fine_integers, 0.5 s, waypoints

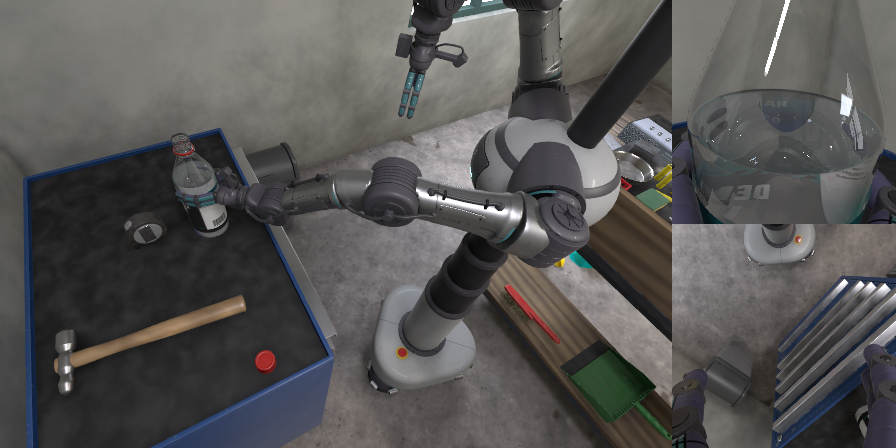R 276 7 280, 0 0 -100, 0 100 0, 83, tips 0 -50 96, 8 49 97, -8 49 97. L 628 216 131, 100 4 0, 4 -100 -1, 61, tips 0 36 96, 8 -36 97, -8 -36 97. Camera 258 582 637, 13 -58 -80, -95 -30 6
27614,651,28031,-25,31408,-1,8320,0,-4983,9610,760,4899,9687,-760,4899,9687,62825,21614,13100,-22002,-413,-21935,6070,0,3572,9643,760,-3634,9705,-760,-3623,9707

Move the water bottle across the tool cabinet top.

27583,689,28033,-27,31404,0,8320,0,-4982,9610,760,4898,9687,-760,4898,9687,62813,21646,13700,-21999,-418,-21932,4603,0,-546,8250,760,24,8907,-760,33,8902
